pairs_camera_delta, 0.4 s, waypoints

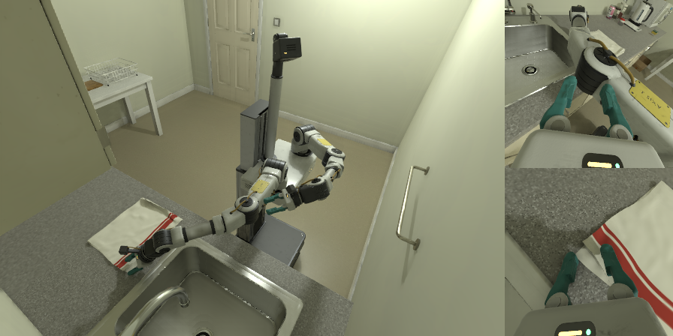R -449 360 943, -75 57 35, -41 -81 42, 34. L 61 141 949, -94 33 10, -16 -68 72, 36. Camera 1837, 3 -76 -65

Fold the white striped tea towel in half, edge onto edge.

R: position x=-13 y=-2 z=+7 rotation rx=+0.1 ry=+0.1 rz=+0.2 grip=-1 | L: position x=-2 y=+0 z=+0 rotation rx=+0.0 ry=+0.1 rz=-0.1
